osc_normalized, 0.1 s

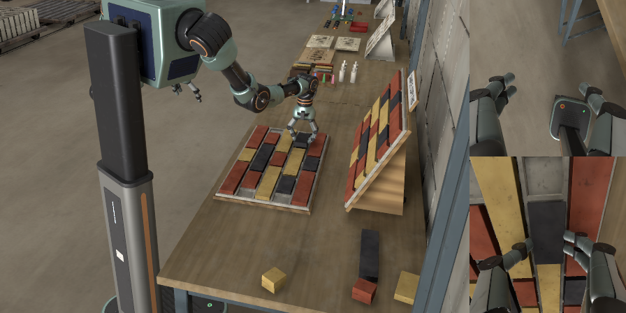R 594 -190 910, 0 0 -100, 51 -86 0, 43, tips 0 -30 145, 12 30 147, -12 30 146. L 400 291 1010, 39 14 -91, 16 -98 -8, 102, tips 0 60 146, 12 -59 147, -12 -59 147. Base. Camera -828 -1283 1791, 61 63 -48, 72 -69 0

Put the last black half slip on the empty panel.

[-0.001, 0.004, -0.009, 0.000, 0.000, 0.000, 0.55, 0.000, 0.000, 0.000, 0.000, 0.000, 0.000, 0.000, 0.000, 0.000, 0.000, 0.000, 0.000, 0.000, 0.000, 0.000, -0.62, 0.000, 0.000, 0.000, 0.000, 0.000, 0.000, 0.000, 0.000, 0.000, 0.000, 0.000, 0.000]
